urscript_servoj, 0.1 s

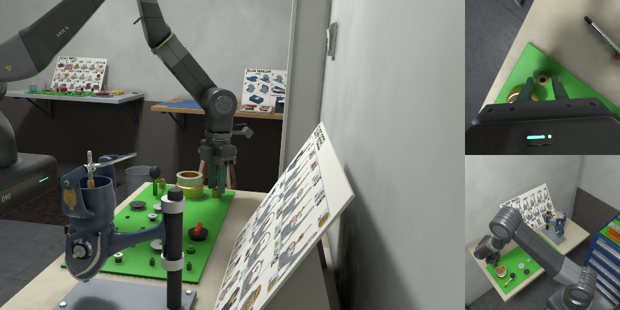R joints -29 58 79 0 43 -11, 572 209 30, 0 -1 -100, 65 -76 0, 38. Torso joints 471. Base. Camera 747 -768 373, -13 96 -25, 99 15 5
servoj([-0.5077, 1.0197, 1.3768, -0.0074, 0.7443, -0.1984])
rq_move(167)
set_torso([0.471])
set_base([0.000, 0.000, 0.0000])

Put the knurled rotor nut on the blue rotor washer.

servoj([-0.5078, 1.0253, 1.3761, -0.0077, 0.7390, -0.1980])
set_base([0.000, 0.000, 0.0001])
